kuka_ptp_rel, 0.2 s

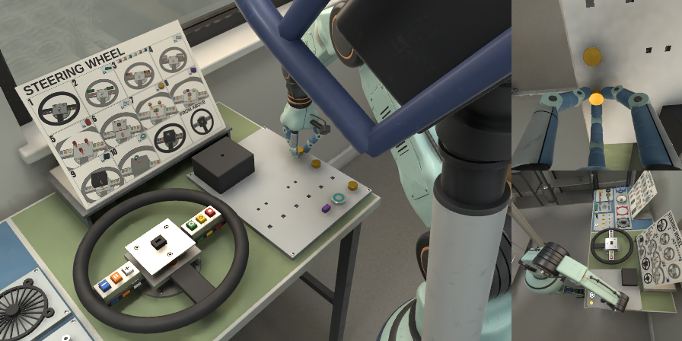R joints 28 40 86 6 47 -81, 482 -267 26, 0 0 -100, 64 77 0, 19, tips 0 -18 146, 15 8 146, -15 8 147. Torso joints 255. Base. Camera -84 494 823, 51 -53 -68, -75 -66 -5

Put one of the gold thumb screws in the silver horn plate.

PTP_REL {A1 0.05, A2 -0.63, A3 -0.04, A4 -0.05, A5 0.67, A6 0.04}
GRIP(4.3)
